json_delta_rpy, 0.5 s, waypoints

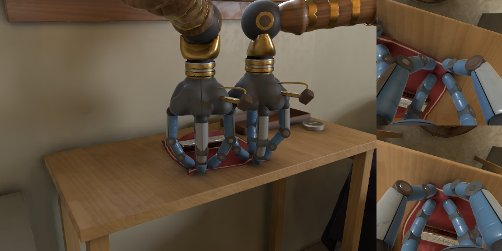R 367 192 778, 0 0 -100, 17 99 0, 24, tips 0 -22 178, 23 0 179, 1 22 179, -23 -1 179. L 348 321 778, 0 0 -100, -99 17 0, 24, tips 0 22 179, 23 1 179, 0 -22 179, -21 1 178. Base. Camera -301 459 1059, 94 -16 -29, -17 -98 -1

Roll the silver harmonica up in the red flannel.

{"right": {"position": {"x": 5.5, "y": 8.2, "z": -2.6}, "rotation": {"roll": 2.2, "pitch": 0.3, "yaw": -0.3}, "grip": 0.04, "thumb": {"thumb_x": 0.0, "thumb_y": 9.2, "thumb_z": 1.0}, "index": {"index_x": -9.8, "index_y": -0.1, "index_z": 0.1}, "middle": {"middle_x": -1.3, "middle_y": -8.7, "middle_z": 0.2}, "ring": {"ring_x": 7.7, "ring_y": 0.6, "ring_z": 0.4}}, "left": {"position": {"x": 7.9, "y": -5.9, "z": -2.9}, "rotation": {"roll": -2.2, "pitch": -0.5, "yaw": -0.1}, "grip": 0.04, "thumb": {"thumb_x": 0.0, "thumb_y": -9.4, "thumb_z": -0.2}, "index": {"index_x": -7.1, "index_y": -0.6, "index_z": 0.0}, "middle": {"middle_x": 0.6, "middle_y": 7.7, "middle_z": -0.1}, "ring": {"ring_x": 6.7, "ring_y": -0.3, "ring_z": 0.6}}, "base": {"forward": 0.1, "left": 0.1, "turn_left": 0.0}}
